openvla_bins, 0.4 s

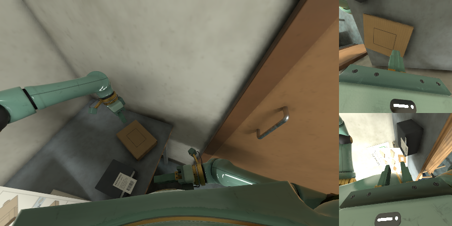R -36 233 428, -97 20 11, 21 56 80, 28. L -227 36 613, 22 74 64, -68 -35 65, 0. Base. Head -5 54. Camera 1433, 0 -59 -81

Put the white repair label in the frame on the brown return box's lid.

102 150 154 128 128 128 64 128 128 128 128 128 128 0 128 128 128 128 128
